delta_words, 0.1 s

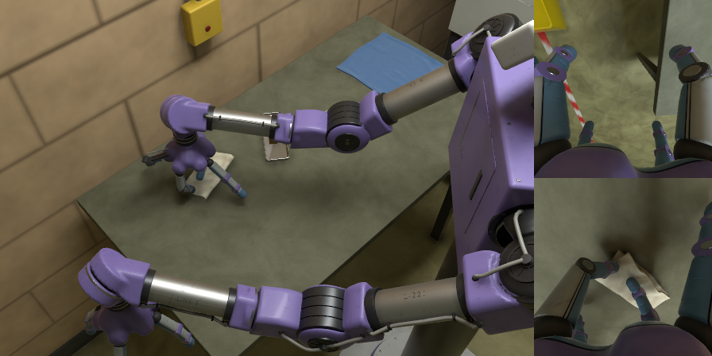R -232 1217 941, 0 100 0, 40 0 92, 26, tips 0 -23 179, 146 0 158, 0 22 179, -146 0 158. L -309 1152 471, 0 100 0, 14 0 99, 195, tips 0 110 179, 110 0 179, 0 -110 179, -110 0 179. Camera 1244, -2 79 62, 100 3 0

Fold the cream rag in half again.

R right 1 down 3 close 1t500500500i500500500m500500500r500500500 L right 0
